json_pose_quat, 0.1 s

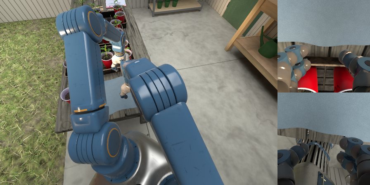R 332 271 897, 0 0 -100, 80 -60 0, 49, tips 0 -37 116, 15 35 117, -15 35 117. L 468 444 898, -1 1 -100, -80 60 2, 49, tips 0 37 116, 15 -35 118, -15 -35 118. Camera 38 37 1521, 44 28 -85, 54 -84 0
{"right": {"position": [0.332, 0.271, 0.897], "rotation": [0.002, -0.895, -0.446, 0.000], "gripper": 0.049, "thumb": [0.000, -0.037, 0.116], "index": [0.015, 0.035, 0.117], "middle": [-0.015, 0.035, 0.117]}, "left": {"position": [0.468, 0.444, 0.898], "rotation": [0.005, 0.446, -0.895, -0.006], "gripper": 0.049, "thumb": [0.000, 0.037, 0.116], "index": [0.015, -0.035, 0.118], "middle": [-0.015, -0.035, 0.118]}}

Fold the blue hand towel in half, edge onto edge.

{"right": {"position": [0.328, 0.280, 0.891], "rotation": [0.003, -0.909, -0.416, 0.002], "gripper": 0.050, "index": [0.015, 0.036, 0.118], "middle": [-0.015, 0.036, 0.118]}, "left": {"position": [0.471, 0.443, 0.892], "rotation": [0.000, 0.415, -0.910, -0.003], "gripper": 0.050, "thumb": [0.000, 0.037, 0.115]}}
